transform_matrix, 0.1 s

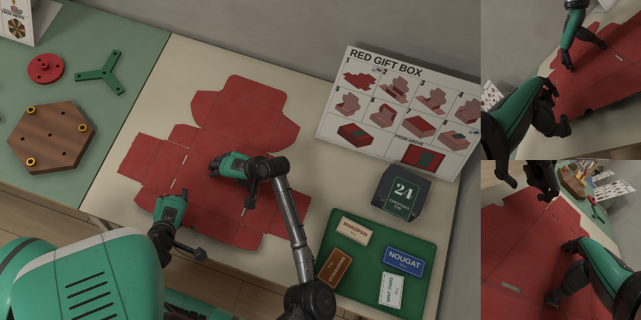R 523 -62 15, 4 3 -100, 6 100 3, 96, tips 16 -14 122, 21 106 124, 4 107 125, -13 107 122, -28 104 102. L 378 33 46, 22 13 -97, -97 -10 -23, 26, tips 16 -19 106, 17 -75 108, 6 -43 74, -10 -40 66, -22 -39 60. Base. Camera 91 -219 1226, 38 12 -92, 34 -94 2
right matrix: -0.997 0.062 0.038 0.523 0.063 0.998 0.031 -0.062 -0.036 0.034 -0.999 0.015; gripper: 0.096; thumb: 0.016 -0.014 0.122; index: 0.021 0.106 0.124; middle: 0.004 0.107 0.125; ring: -0.013 0.107 0.122; little: -0.028 0.104 0.102
left matrix: 0.125 -0.967 0.221 0.378 -0.986 -0.097 0.135 0.033 -0.109 -0.235 -0.966 0.046; gripper: 0.026; thumb: 0.016 -0.019 0.106; index: 0.017 -0.075 0.108; middle: 0.006 -0.043 0.074; ring: -0.010 -0.040 0.066; little: -0.022 -0.039 0.060
base: 0.000 0.000 0.000

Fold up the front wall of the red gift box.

right matrix: -0.999 0.049 0.014 0.519 0.050 0.999 0.022 -0.063 -0.012 0.023 -1.000 -0.006; gripper: 0.090; thumb: 0.017 -0.008 0.123; middle: 0.008 0.099 0.127
left matrix: 0.116 -0.978 0.174 0.369 -0.987 -0.094 0.133 0.034 -0.114 -0.187 -0.976 0.020; thumb: 0.017 -0.018 0.106; index: 0.017 -0.075 0.107; ring: -0.010 -0.040 0.065; little: -0.021 -0.039 0.060
